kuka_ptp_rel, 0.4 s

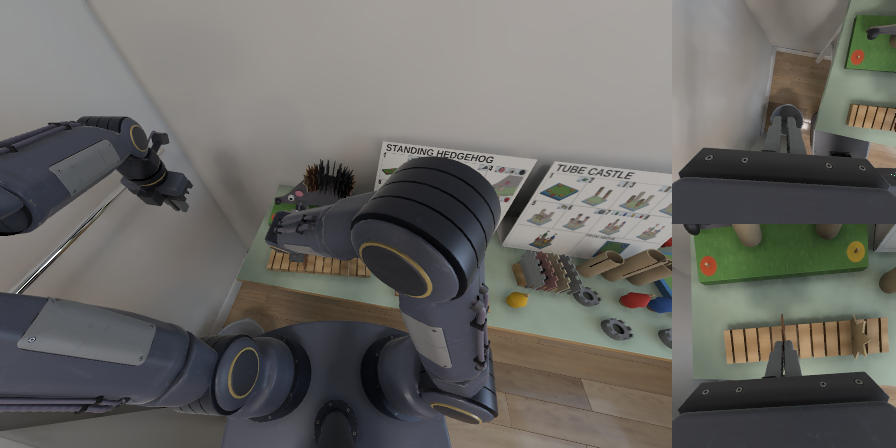R joints -69 46 -20 107 -24 36 76, 367 94 98, 34 -3 -94, -8 -100 0, 2. L joints -1 4 -16 98 -25 63 -14, 416 400 239, 16 12 -98, -8 -99 -14, 7. Torso joints 479. Base. Head 0 54. Camera 45 2 682, 58 0 -81, 0 -100 0

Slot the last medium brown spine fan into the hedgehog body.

R: PTP_REL {A1 -0.07, A2 -9.86, A3 0.93, A4 -3.15, A5 1.46, A6 9.82, A7 -4.65}
R: GRIP(0.3)
L: PTP_REL {A1 0.03, A2 0.05, A3 -0.02, A4 -0.05, A5 0.04, A6 -0.01, A7 -0.06}
L: GRIP(8.7)
